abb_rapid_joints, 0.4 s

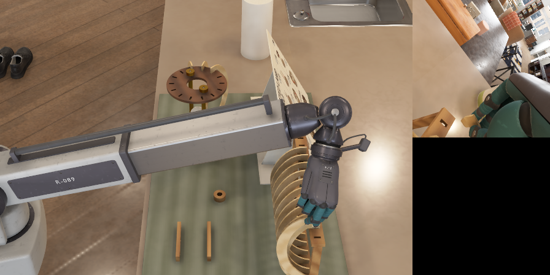R joints 16 105 317 -41 -114 70, 722 -309 1217, -26 8 -96, -27 -96 0, 0, tips 15 41 122, 23 58 122, 6 54 123, -8 28 65, -17 31 57. Torso joints 709. Base. Camera 277 -1150 2233, 19 74 -65, 97 -26 -1
MoveAbsJ [16.1,104.9,317.4,-41.1,-113.8,69.9], vmax, fine, tool0;
g_MoveTo 0.0;
Set_thumb [15.4,40.9,121.7];
Set_index [23.2,57.6,121.9];
Set_middle [5.7,54.0,122.8];
Set_ring [-7.9,28.3,64.6];
Set_little [-17.1,31.0,56.8];
Set_torso [709.5];
Set_base [0.0,0.0,0.0];

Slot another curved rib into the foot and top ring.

MoveAbsJ [15.3,106.2,262.9,-43.2,-112.8,65.2], vmax, fine, tool0;
Set_thumb [15.9,51.2,116.7];
Set_index [22.9,55.4,121.8];
Set_middle [5.6,47.0,120.0];
Set_ring [-8.0,28.3,63.5];
Set_little [-16.5,30.7,57.7];
